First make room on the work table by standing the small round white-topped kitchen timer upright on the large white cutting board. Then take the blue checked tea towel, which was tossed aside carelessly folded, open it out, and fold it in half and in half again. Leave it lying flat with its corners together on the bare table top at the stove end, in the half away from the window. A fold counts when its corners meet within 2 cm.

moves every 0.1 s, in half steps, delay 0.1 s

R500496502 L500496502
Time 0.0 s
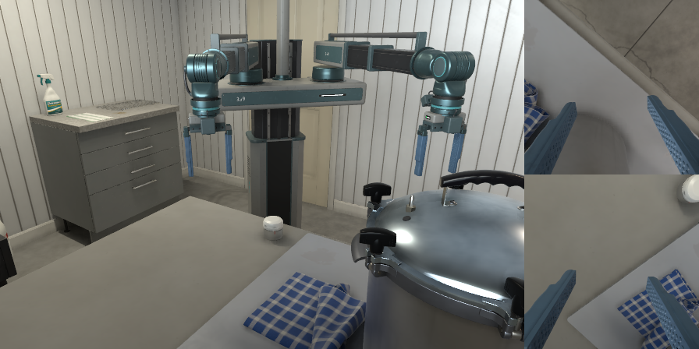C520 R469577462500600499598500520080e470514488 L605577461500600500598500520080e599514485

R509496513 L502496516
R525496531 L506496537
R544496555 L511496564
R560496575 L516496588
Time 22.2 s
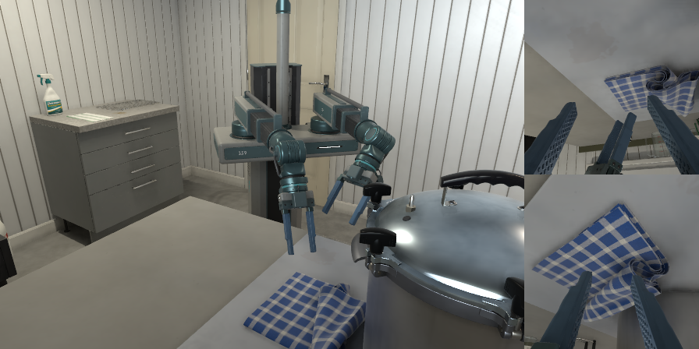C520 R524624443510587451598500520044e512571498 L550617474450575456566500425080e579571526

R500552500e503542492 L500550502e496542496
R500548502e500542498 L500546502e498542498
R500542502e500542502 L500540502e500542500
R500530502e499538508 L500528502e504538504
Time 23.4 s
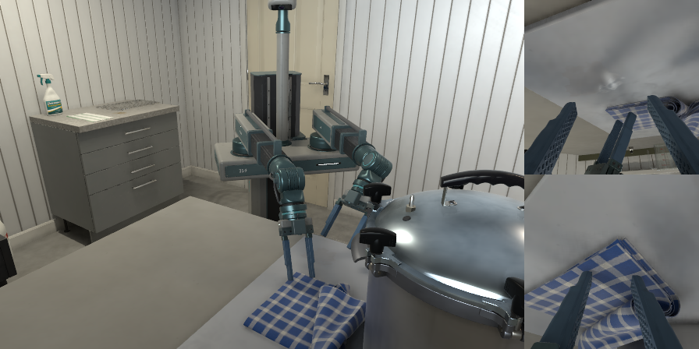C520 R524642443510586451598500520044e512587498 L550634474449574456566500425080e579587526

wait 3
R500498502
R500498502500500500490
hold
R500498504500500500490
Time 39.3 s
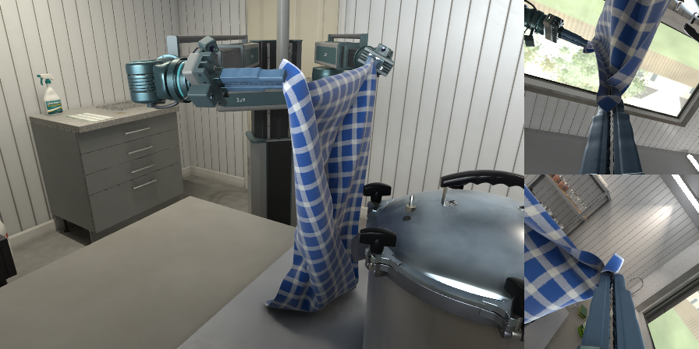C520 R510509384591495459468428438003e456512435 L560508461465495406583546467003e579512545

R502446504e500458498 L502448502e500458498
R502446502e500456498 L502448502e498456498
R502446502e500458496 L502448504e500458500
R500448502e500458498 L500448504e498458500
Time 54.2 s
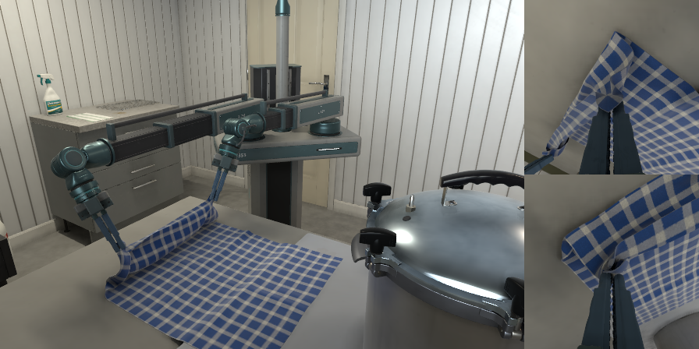C520 R411626450547586478581468549002e395573486 L460626524470586458594534504003e496573569

R500548502e500542498 L502548502e498542498
R500546502e500542500 L502546502e500542500
R502544502e498542500 L502544502e500542500
R502538502e496542502 L502538502e502542502
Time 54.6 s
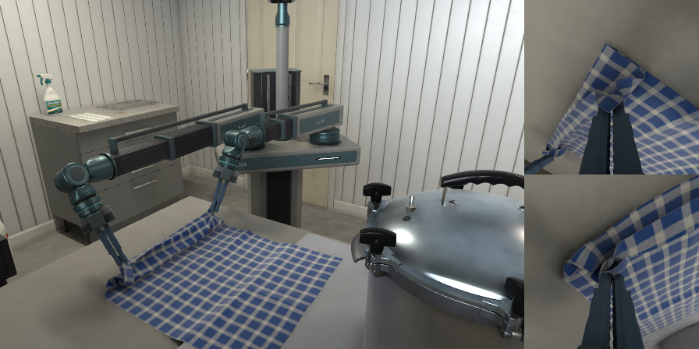C520 R411636450547586478581468549002e395583486 L460636524470586458594535504003e496583569

R500528502e494536501 L502528502e504536504
R500514502e496520500 L502516502e502520500
hold
hold
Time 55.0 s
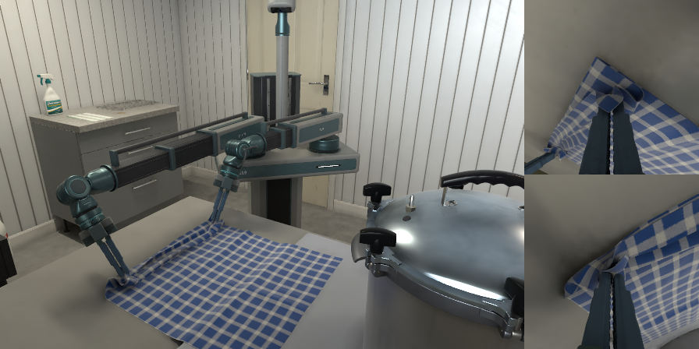C520 R411642450548585477581467550002e394588486 L460641524470585457593535504003e496588570

hold
hold
R482496514 L480498516505502507500
R459496530 L457498529513504513500
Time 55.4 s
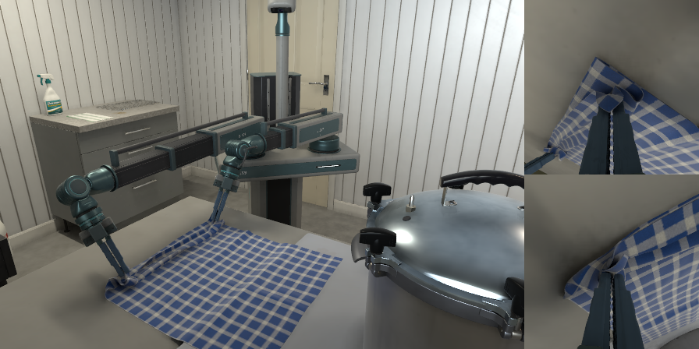C520 R410641451548585477581467549002e393588487 L458641525468585458593537504003e496588570

R437496545502500500500 L437498541518508518500
R424496554 L424498552524510521500
R417496555 L417496557528510519500
R417496557 L417496557529510515500
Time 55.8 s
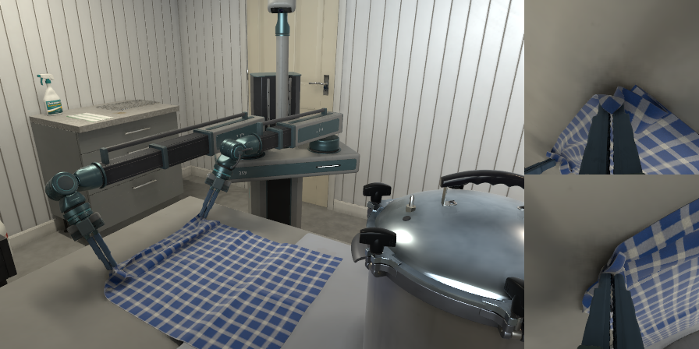C520 R396641461548585478581467549002e379588496 L444642534455585473588548505003e489588569

R419496558 L417496555527508511500
R421496556 L419496556527508509500
R432496547 L432494547523508507500
R452496533 L452494535516506504500
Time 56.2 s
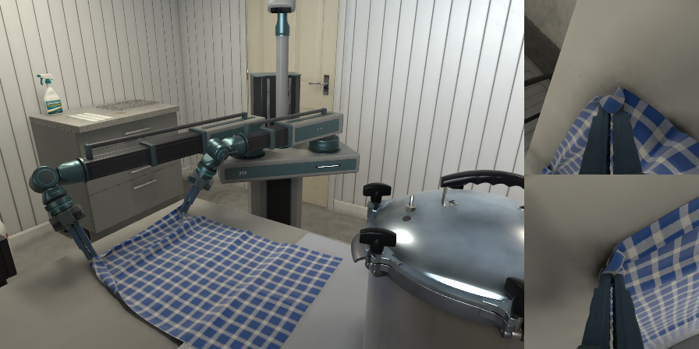C520 R378642473548585478581467549002e364588506 L426641546448585494584553510003e476588567

R476496517500502502500 L476496521
R493496507 L495496508502500500500
hold
hold
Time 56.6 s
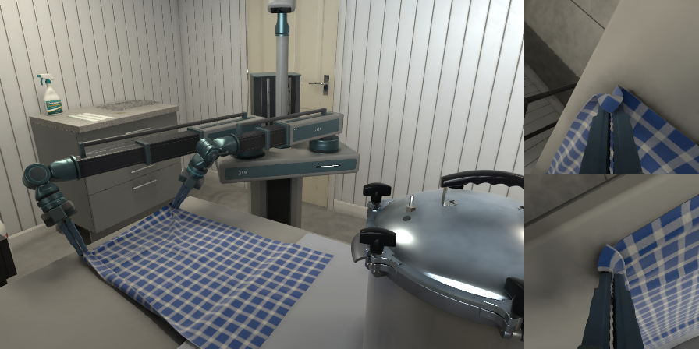C520 R373642476548585478581467548002e361588508 L421641550447585499584553512003e474588567

L500496500
hold
L500496500
L500496500
L500496500
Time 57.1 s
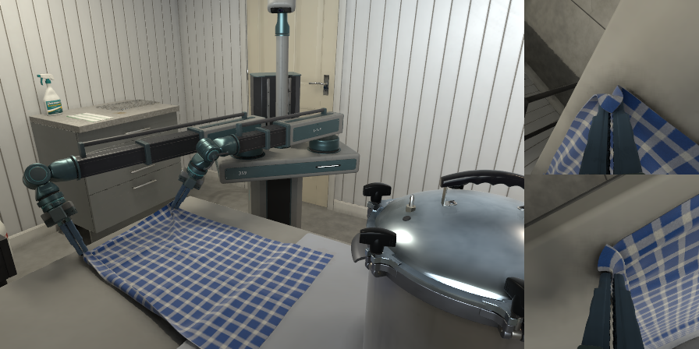C520 R373642476547585478581467548002e361588508 L421641549447585499584553512003e473588567

hold
hold
R496494496 L502496502500500500514
R489494487500500500507 L502496502500500500523
R484494476
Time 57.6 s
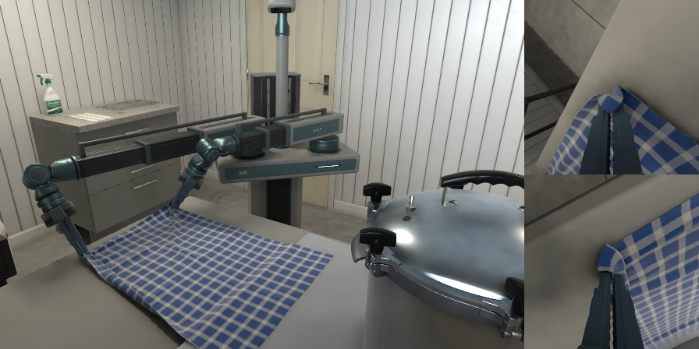C520 R372642475548585478581467548002e360588507 L421641549447585499584553512003e473588566

R483494470500500500520 L502496502500500500530
R479496468 L504496504
R477496467500500500514 L504496504500500500503
R481494472
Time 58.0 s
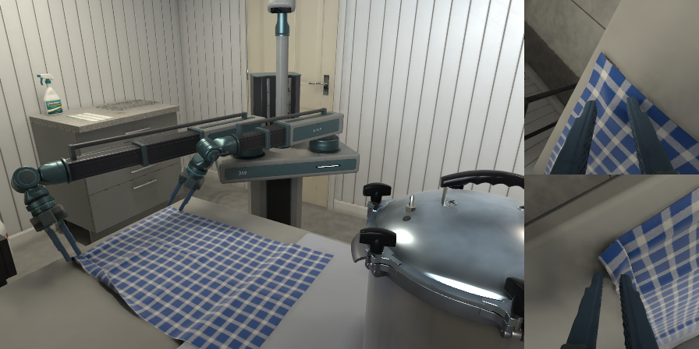C520 R368642468548585478581467548025e355588499 L421641550447585499584553512035e474588567

R486494478 L502496504
R493494489
L502496502
hold
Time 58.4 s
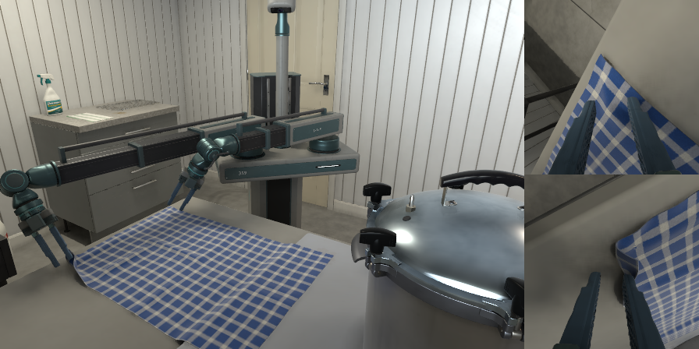C520 R365642464548585478581467549024e352588496 L421641550447585499584553512035e474588567

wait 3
L502496502
hold
hold
R502494500 L502496502
R502486500e500490500 L502488502e500490498
R502470500e500474500 L502470502e498474498
